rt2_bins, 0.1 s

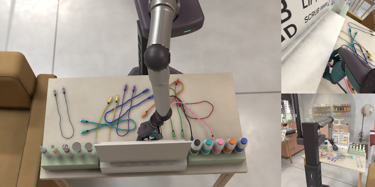R 516 -172 831, 26 17 -95, -18 -96 -22, 8, tips 17 30 106, 18 62 108, 7 44 64, -10 43 56, -22 42 51. Base. Camera 1097 -319 2581, -44 8 -90, 22 98 -1

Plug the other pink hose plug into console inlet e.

0 128 128 128 128 128 128 216 128 131 127 128 127 128 128 127 129 128 129 130 127 129 127 128 128 128
